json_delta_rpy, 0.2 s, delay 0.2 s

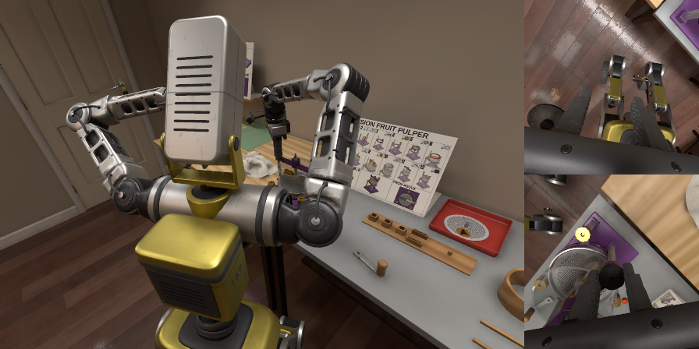R 449 -26 265, 0 0 -100, 89 45 0, 28. L 246 174 323, 0 0 -100, -4 -100 0, 48. Base. Camera -339 -269 704, 78 31 -54, 31 -95 -10

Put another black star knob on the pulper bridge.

{"right": {"position": {"x": -0.6, "y": -0.5, "z": 0.5}, "rotation": {"roll": 0.0, "pitch": 0.0, "yaw": -7.2}, "grip": 0.00}}
